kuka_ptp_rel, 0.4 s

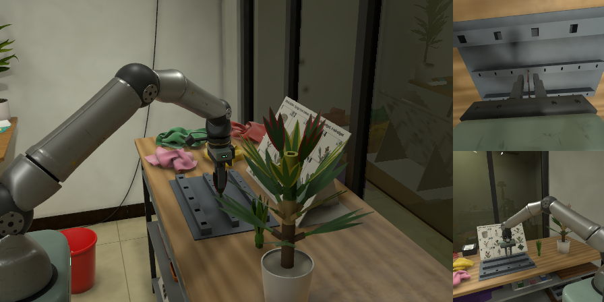R joints -24 54 17 68 -16 60 43, 583 363 78, 0 0 -100, 0 100 0, 20. Torso joints 505. Base. Camera 230 -918 703, 26 89 -37, 96 -29 -2

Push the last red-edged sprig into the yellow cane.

PTP_REL {A1 -0.04, A2 0.00, A3 -0.06, A4 -0.02, A5 0.06, A6 0.04, A7 0.22}
GRIP(0.0)
